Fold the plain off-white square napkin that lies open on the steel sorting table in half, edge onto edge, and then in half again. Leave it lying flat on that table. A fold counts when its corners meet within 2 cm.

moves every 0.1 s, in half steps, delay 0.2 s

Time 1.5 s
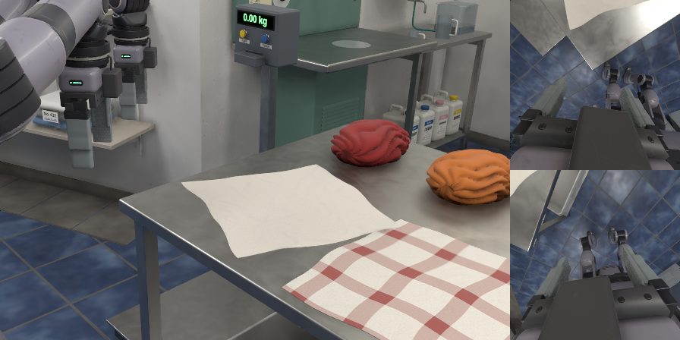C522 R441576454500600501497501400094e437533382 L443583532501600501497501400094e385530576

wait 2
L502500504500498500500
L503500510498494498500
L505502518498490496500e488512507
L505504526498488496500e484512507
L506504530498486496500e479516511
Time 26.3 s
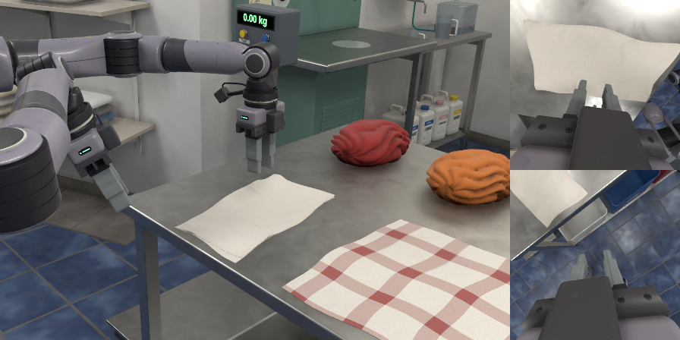C522 R450597457540591513531500405030e441554379 L506611524504600497437500422030e435559547

L507566490485496481500
L506556492489496485500
L504548494491498489500
L502536498494500494500
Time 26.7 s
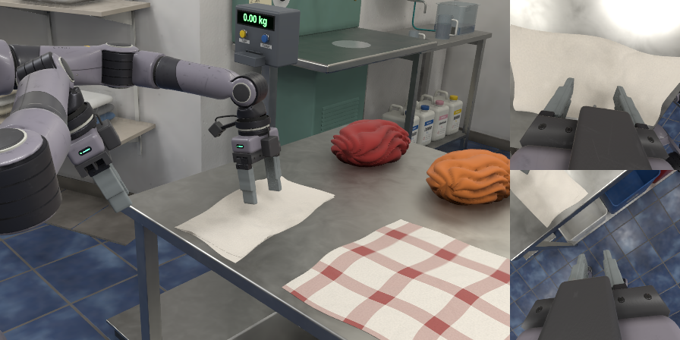C522 R450597458540591513531500405030e441554379 L508627521519597486439500420071e430568554

L500526500
L500516500
L498514500
hold
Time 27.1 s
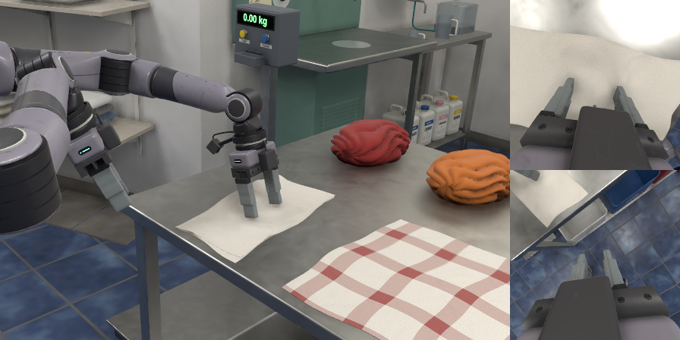C522 R450597457540591514531500405030e441554379 L508631521522596484439500420071e429571554

hold
L498514500500500502495
hold
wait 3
L498514500500500502495
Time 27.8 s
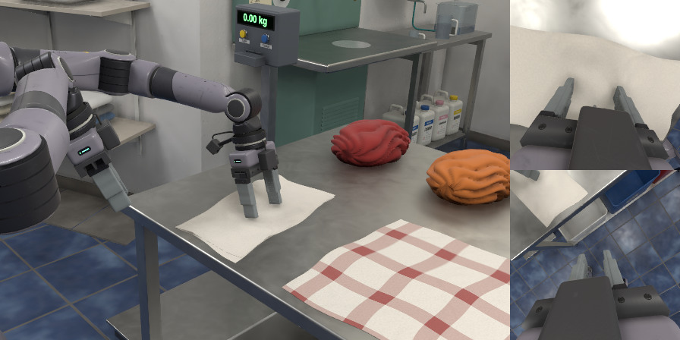C522 R450597457540591514531500405030e441554379 L508631521522596483440500420067e429571554

hold
L498514500500500502495
hold
L498514500502500502495
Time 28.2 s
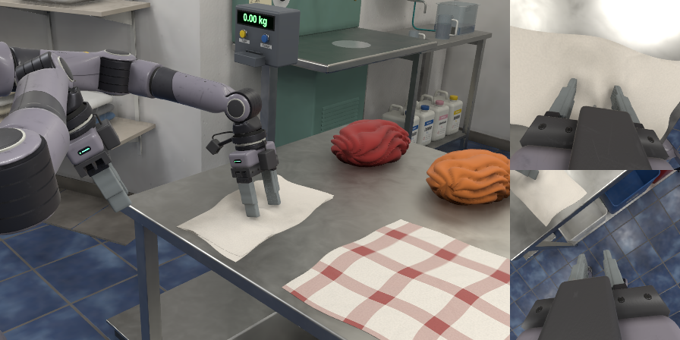C522 R450597457540591514531500405030e441554379 L508631521522596483440500420057e429571554

hold
L498514502500500502495
hold
L498514502500500502495
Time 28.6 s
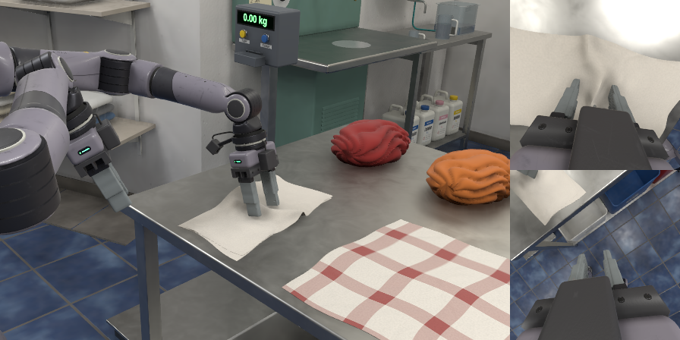C522 R450597457540591514531500405030e441554379 L508631521522596484440501420048e429571554

hold
L498514502502500502495
hold
L496514500502500502495
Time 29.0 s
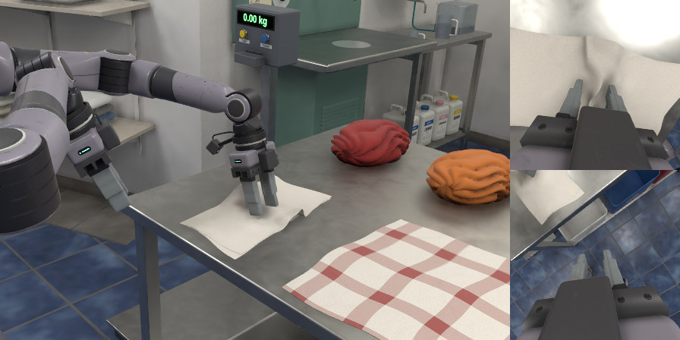C522 R450597457540591514531500405030e441554379 L508631521523596483440500420038e429571554

hold
L498514502500500502495
hold
L498514502500500502495
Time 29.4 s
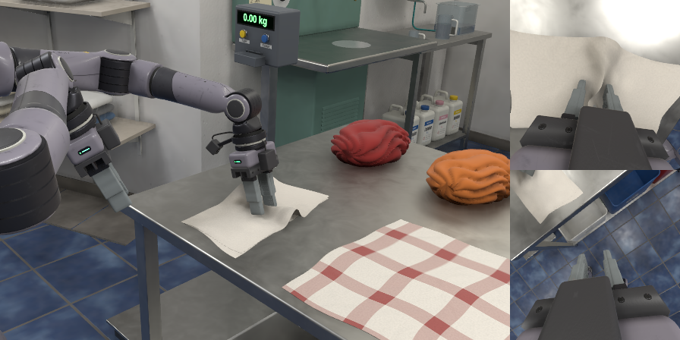C522 R450597457540591514531500405030e441554379 L508631521523596484440501420029e429571554

hold
L496514502502500502495
hold
L496514502502502502495
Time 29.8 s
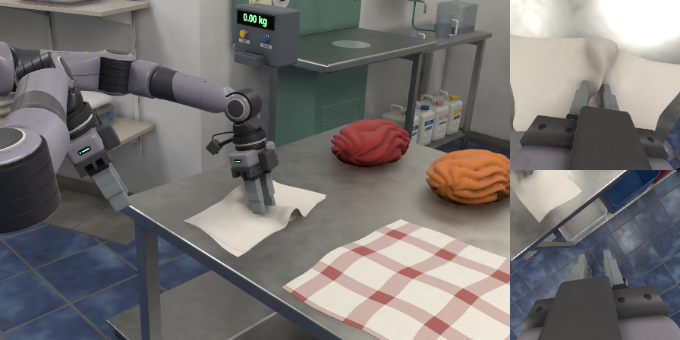C522 R450597457540591514531500405030e441554379 L508631521523596484440501420020e429571554

hold
L498514502500500502495
hold
L498514502500500502496
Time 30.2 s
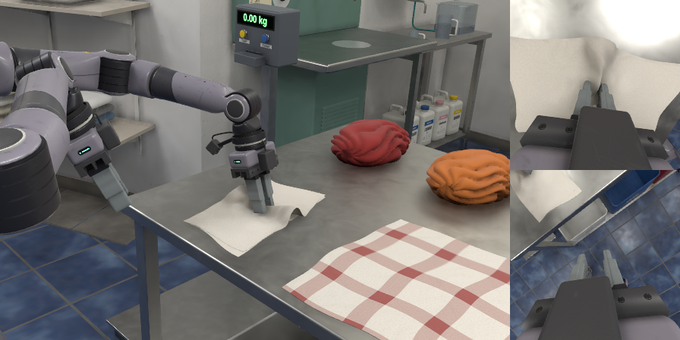C522 R450597457540591514531500405030e441554379 L508631521523596484440501420014e429571555

hold
hold
hold
L498514502502500502494
L498514502502500502494
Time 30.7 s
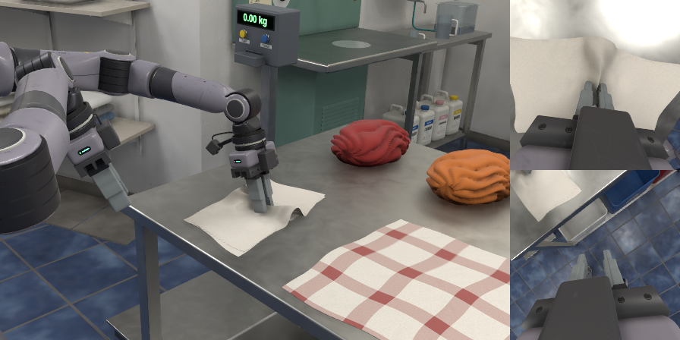C522 R450597457540591514531500405030e441554379 L508631521523596483440500420012e429571555

hold
hold
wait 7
L496492500
L496468500
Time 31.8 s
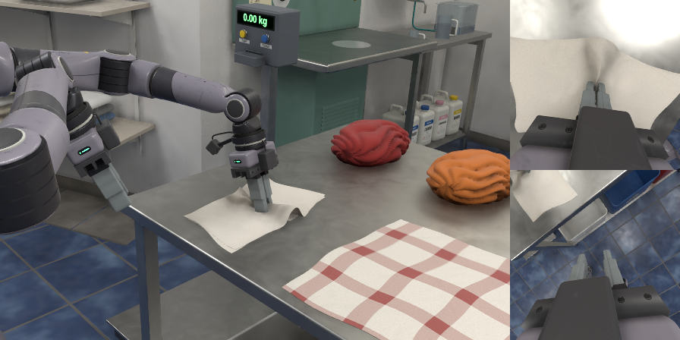C522 R450597457540591514531500405030e441554379 L508631521523596484440501420007e429571555

L496442494
R500500500 L493428488
L487424481498500502495
L483426477e500462506
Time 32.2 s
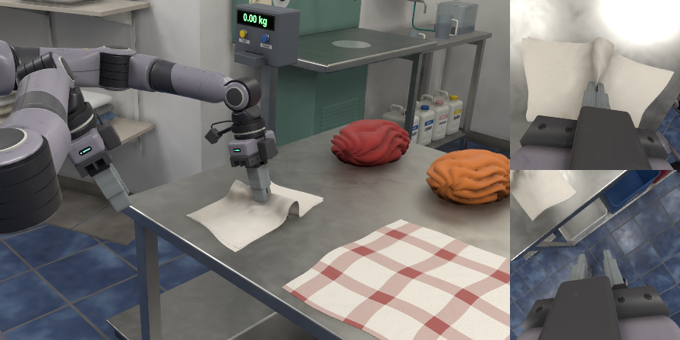C522 R450597458540591513531500405030e441554379 L507623520522596484440501420003e429569555

L478428469498498502500e500466504
L472428460498498504500e498468504
L466432454496498504500
L463436448494496506500
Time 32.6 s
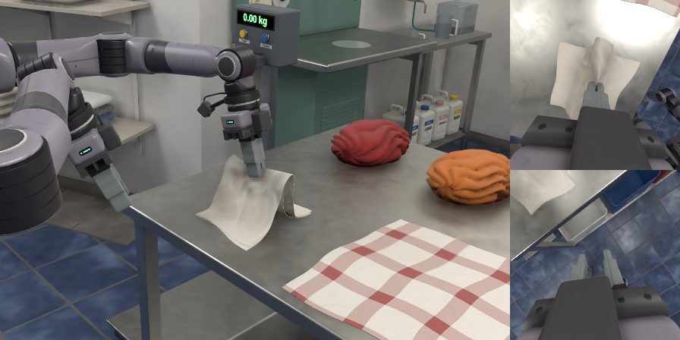C522 R450597458540591513531500405030e441554379 L503606513521596483441498420003e428560557

L457444440492494508500
L453450433490494507500
L448460427490496507500
L448472427492496506500
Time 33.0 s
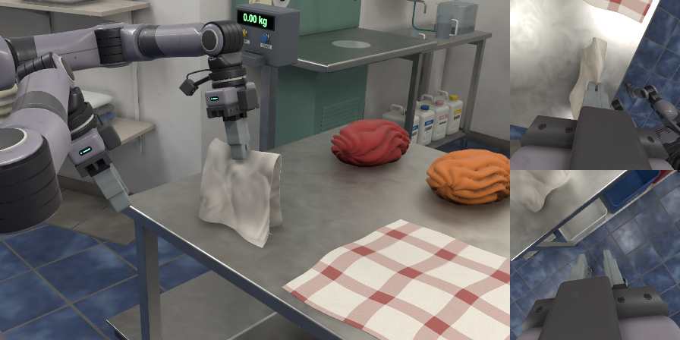C522 R450597458540591513531500405030e441554379 L494594501518596478444492418003e428556556

L455486438494496504500
L466494454
L481500475498500502500
hold
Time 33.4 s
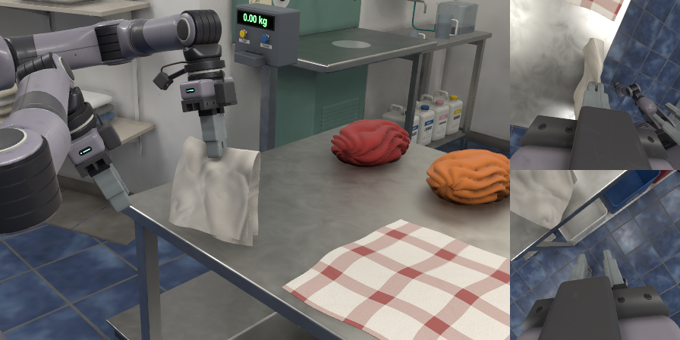C522 R450597458540591513531500405030e441554379 L484590489516595474446487417003e430555555

hold
hold
hold
hold
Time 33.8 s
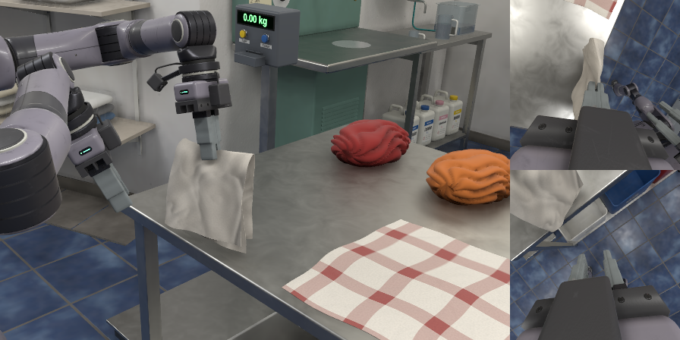C522 R450597458540591513531500405030e441554379 L484590487515595474446486417003e430555554

hold
hold
hold
hold
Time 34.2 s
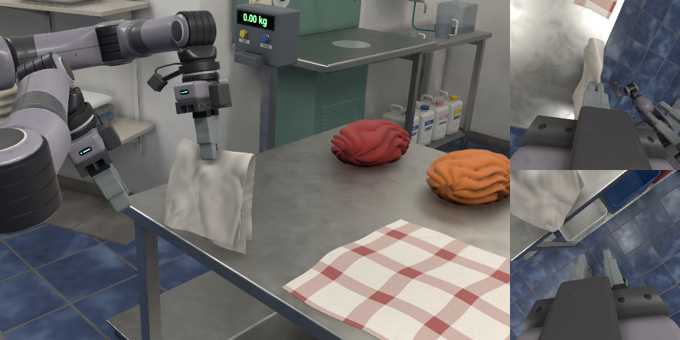C522 R450597458540591513531500405030e441554379 L484590487515595474446486417003e430555555

hold
hold
hold
hold
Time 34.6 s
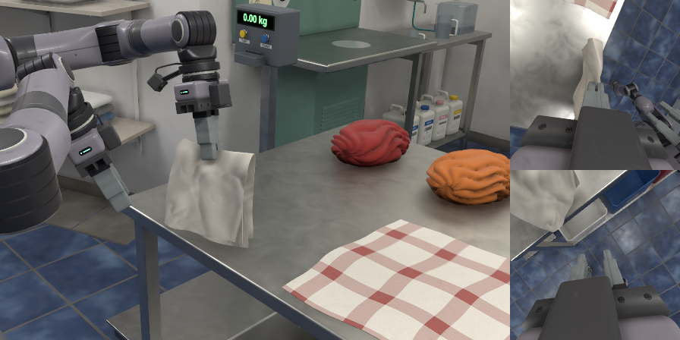C522 R450597458540591513531500405030e441554379 L484590487515595474446486417003e430555555

hold
hold
hold
hold
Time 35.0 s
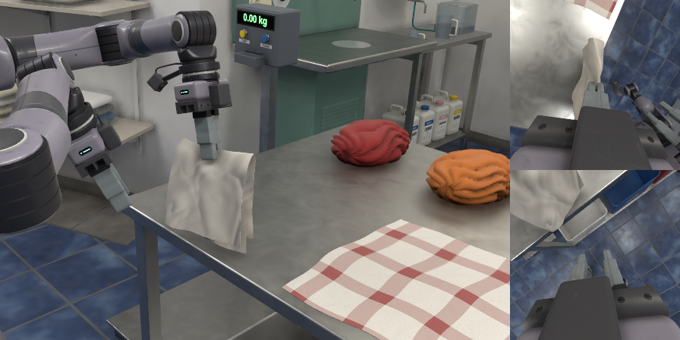C522 R450597458540591513531500405030e441554379 L484590487515595474446486417003e430555555

hold
hold
hold
hold
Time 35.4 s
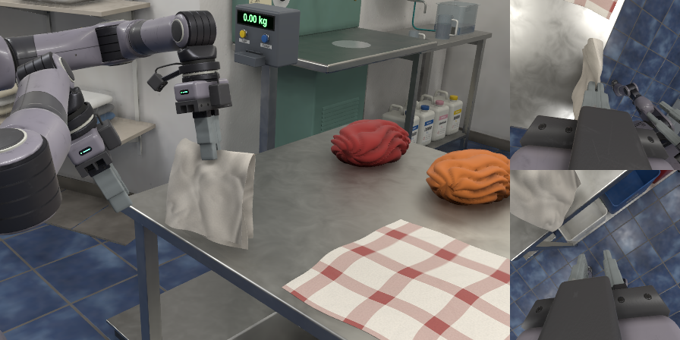C522 R450597458540591513531500405030e441554379 L484590487515595474446486417003e430555555

hold
L500502502
L506516508
L511532517
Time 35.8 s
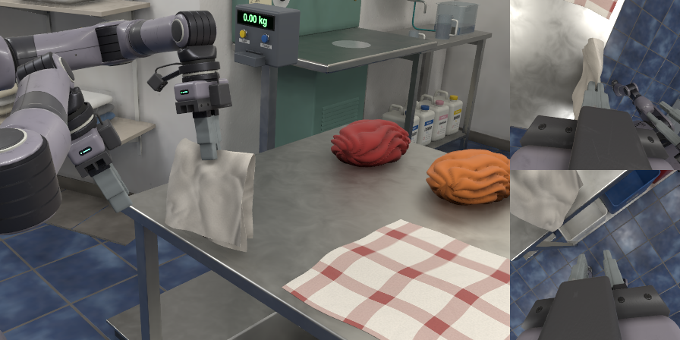C522 R450597458540591513531500405030e441554379 L484590487515595474446486417003e430555555

L520546531498500502500e489514513
L526550541496500502500
L530548548494498502500
L532546548494498502500
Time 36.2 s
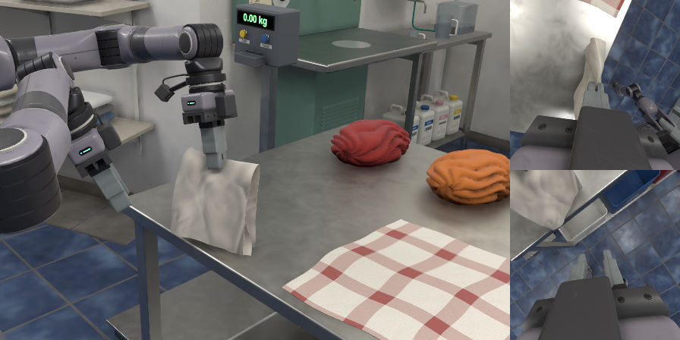C522 R450597458540591513531500405030e441554379 L488598493515595473446484417003e428558557

L533544552494498502500
L533542552492500502500
L533540552490498501500
L533540552492498504500
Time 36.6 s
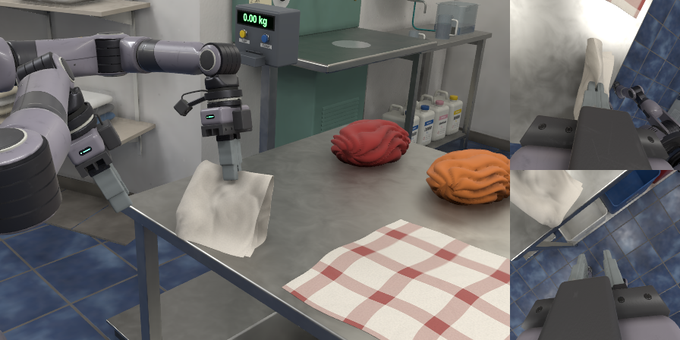C522 R450597458540591513531500405030e441554379 L494608504513594468447479418003e426563559

L533540552492498504500
L533542552492498504500
L533542552492498502500
L533540550492498502500
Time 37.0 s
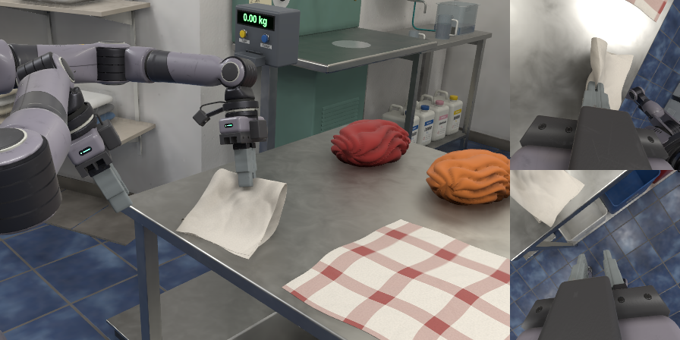C522 R450597458540591513531500405030e441554379 L501616515511592462449473419003e427568558

L533540552494498502500
L533540550496498502500
L528534542
L520526533500500500500
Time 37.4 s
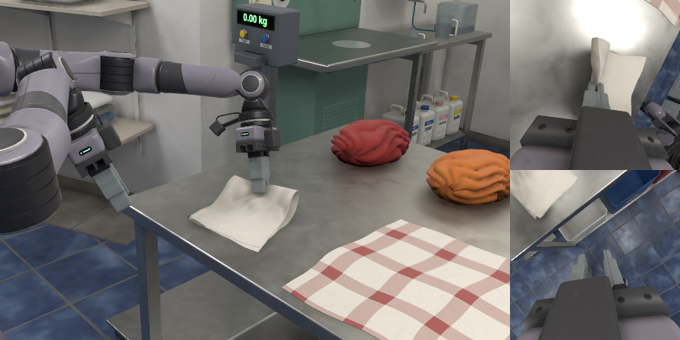C522 R450597458540591513531500405030e441554379 L508624525510590457450468420003e431572552

L511514519
L506506508
hold
hold
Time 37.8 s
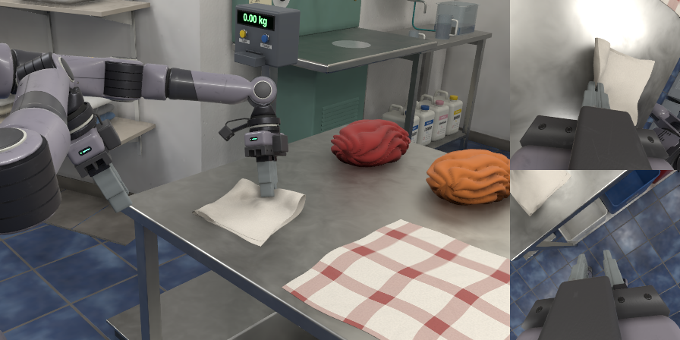C522 R450597458540591513531500405030e441554379 L511627529510590457450467420003e434572547

R500500500500500500540 L500504500500500500527
R500500500500500500540
R502500500500500500540
R502500500500500500540
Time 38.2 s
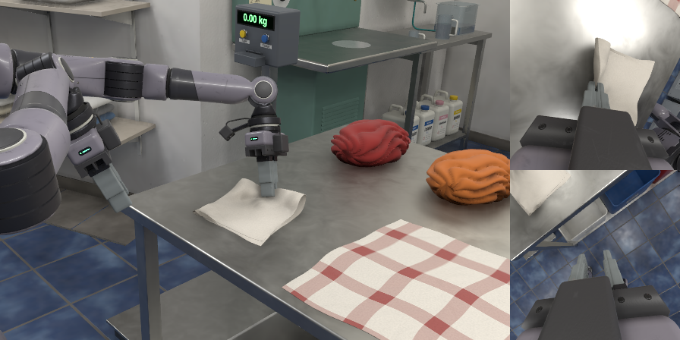C522 R450597458540591514531500405030e441554379 L511627529510589456450467420003e434572546

R500500500500500500540
R498500500500500500535
R500500500
hold
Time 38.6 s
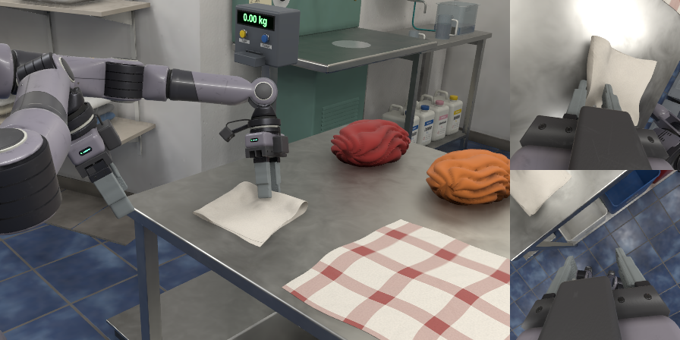C522 R450597457540591513531500405070e441554379 L511628529510590457450467420030e434573546

hold
hold
hold
hold
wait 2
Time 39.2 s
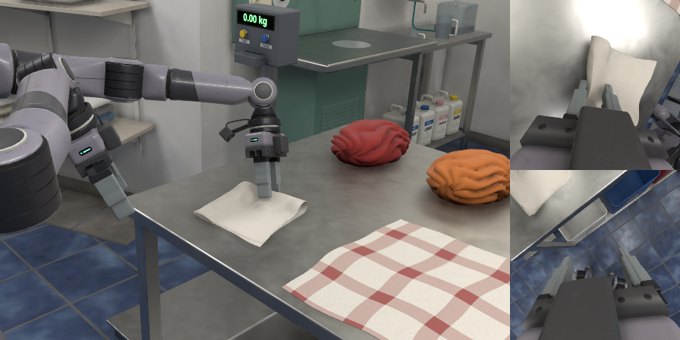C522 R450597458540591513531500405094e441554379 L511628529510590457450467420030e434573546

L500496502
L504474506
L506450508504500500500
L506430500514502501500
L501424488526504505500e510444495
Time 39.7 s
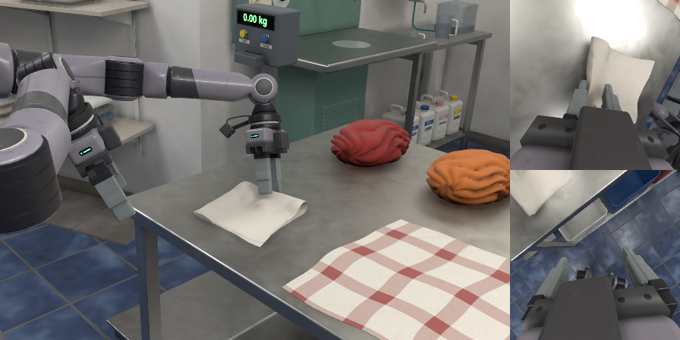C522 R450597458540591513531500405094e441554379 L512623530510590458450468420030e435570547

L497422472534506508500e513442483
L494428458536506508500e515450473
L491438449536506506500e516458471
L489446447534506508500e518458459
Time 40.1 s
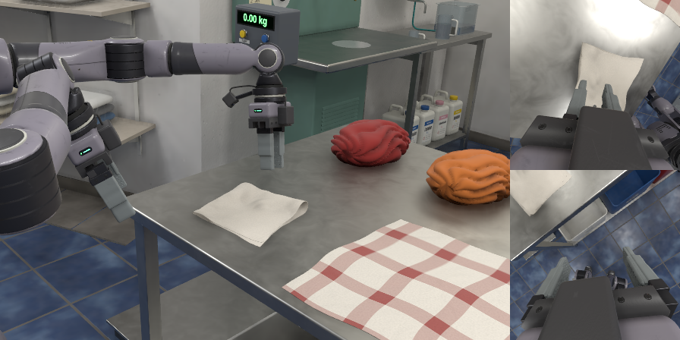C522 R450597457540591513531500405094e441554379 L511609527506596474448481417030e436562545

L489456451528504505500
L492468462522502505500
L495484480512502503500
L498496492
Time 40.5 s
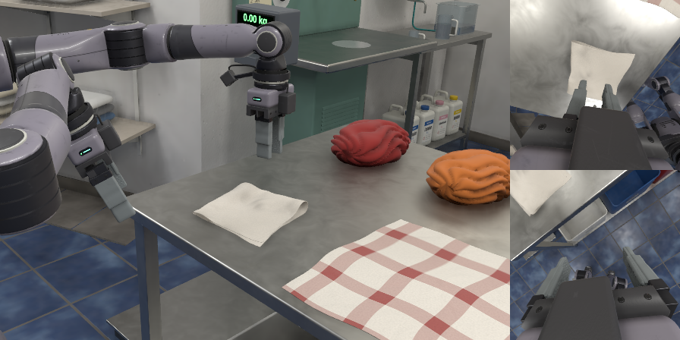C522 R450597457540591513531500405094e441554379 L509598516501600498446499416030e440552536

hold
hold
L502502504500490498540
L504506508502480496540
